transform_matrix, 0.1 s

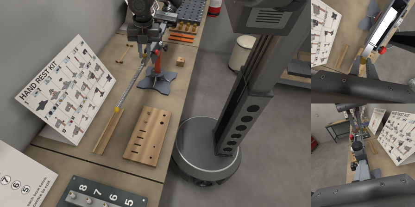R 383 -53 263, 22 88 -42, 97 -24 0, 0. L 428 141 297, -1 -2 -100, -100 -6 1, 18. Base. Camera 329 781 771, 5 -64 -77, -100 -9 1
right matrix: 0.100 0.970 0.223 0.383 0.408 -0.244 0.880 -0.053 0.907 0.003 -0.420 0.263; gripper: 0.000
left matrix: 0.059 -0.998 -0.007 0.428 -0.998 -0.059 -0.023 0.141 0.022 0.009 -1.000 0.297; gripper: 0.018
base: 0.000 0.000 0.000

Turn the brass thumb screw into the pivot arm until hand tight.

right matrix: 0.100 0.970 0.222 0.383 0.409 -0.243 0.880 -0.052 0.907 0.003 -0.421 0.264
left matrix: 0.034 -0.999 -0.008 0.428 -0.999 -0.034 -0.022 0.142 0.021 0.009 -1.000 0.297; gripper: 0.012
